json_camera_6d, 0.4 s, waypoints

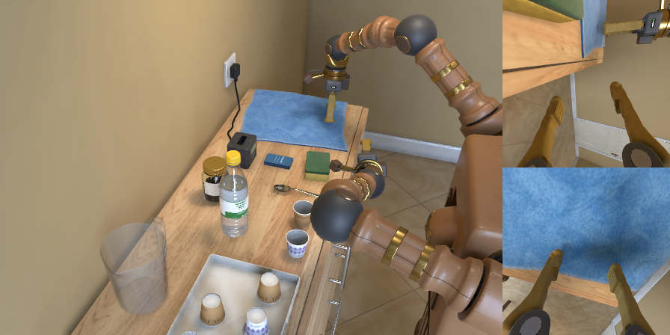R 248 -177 1491, 0 80 60, 19 -58 79, 75. L 314 -22 1293, 21 -28 94, -13 -96 -26, 77. Camera 789, 0 -80 -60
{"right": {"position": [0.248, -0.177, 1.491], "rotation": [-0.981, -0.119, 0.155, 0.195, -0.585, 0.787], "gripper": 0.075}, "left": {"position": [0.314, -0.022, 1.293], "rotation": [-0.970, 0.070, 0.234, -0.131, -0.957, -0.259], "gripper": 0.077}}

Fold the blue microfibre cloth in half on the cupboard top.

{"right": {"position": [0.248, -0.177, 1.491], "rotation": [-0.981, -0.120, 0.153, 0.194, -0.586, 0.787], "gripper": 0.075}, "left": {"position": [0.318, -0.019, 1.304], "rotation": [-0.967, 0.078, 0.241, -0.150, -0.943, -0.297], "gripper": 0.075}}
